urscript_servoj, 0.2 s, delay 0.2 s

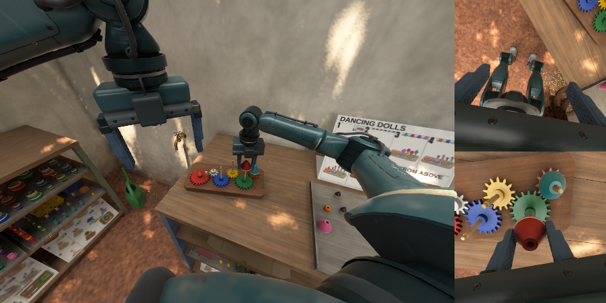R joints 66 50 -65 96 75 -97 64, 485 -272 129, 0 0 -100, -39 -92 0, 43. L joints 110 12 -75 97 -67 106 -89, 352 -14 376, 0 0 -100, 0 -100 0, 110. Torso joints 470. Base. Camera 109 -33 550, 72 -30 -62, -39 -92 0
servoj([1.1491, 0.8728, -1.1385, 1.6685, 1.3117, -1.6928, 1.1184]) # right
rq_move(156) # right
servoj([1.9204, 0.2031, -1.3059, 1.6843, -1.1772, 1.8469, -1.5582]) # left
rq_move(0) # left
set_torso([0.470])
set_base([0.000, 0.000, 0.0000])

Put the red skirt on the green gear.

servoj([1.1351, 0.8723, -1.1433, 1.6680, 1.3012, -1.6776, 1.1183]) # right
rq_move(173) # right
